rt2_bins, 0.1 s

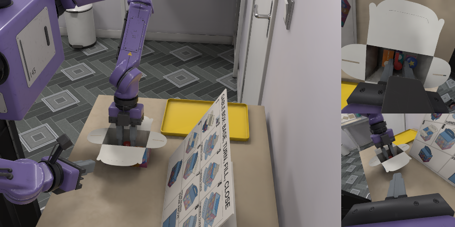R 310 -223 141, 37 79 -50, 91 -42 0, 0. L 359 -22 55, 0 -19 -98, -100 0 0, 27. Base. Camera 601 -916 837, -10 80 -59, 99 12 0

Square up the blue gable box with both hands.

0 128 128 128 128 128 128 254 128 128 130 128 128 128 181 128 128 128
